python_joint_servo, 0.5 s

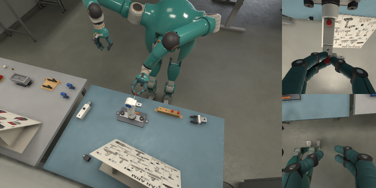R joints 98 113 -61 129 116 -93 133, 324 -363 302, 2 1 -100, -2 -100 -1, 24, tips 0 -21 146, 12 20 147, -12 20 147. L joints 128 -8 -132 96 -145 101 -112, 512 -100 167, 100 -4 1, 4 100 -1, 4, tips 0 10 145, 12 -10 147, -12 -12 146. Torso joints 444. Base. Camera 979 79 967, -50 -16 -85, -29 96 -1
right.servo_j([1.707, 1.981, -1.060, 2.243, 2.028, -1.629, 2.317])
right.gripper.move(0.024)
right.move_thumb(0.000, -0.021, 0.146)
right.move_index(0.012, 0.020, 0.147)
right.move_middle(-0.012, 0.020, 0.147)
left.servo_j([2.234, -0.141, -2.301, 1.681, -2.537, 1.766, -1.952])
left.gripper.move(0.004)
left.move_thumb(0.000, 0.010, 0.145)
left.move_index(0.012, -0.010, 0.147)
left.move_middle(-0.012, -0.012, 0.146)
torso.move(0.444)
base.move(0.000, 0.000, 0.000)

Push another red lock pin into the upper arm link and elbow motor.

left.servo_j([2.229, -0.145, -2.323, 1.639, -2.544, 1.741, -1.972])
left.gripper.move(0.000)
left.move_thumb(0.000, 0.001, 0.141)
left.move_index(0.012, -0.003, 0.144)
left.move_middle(-0.012, -0.005, 0.144)
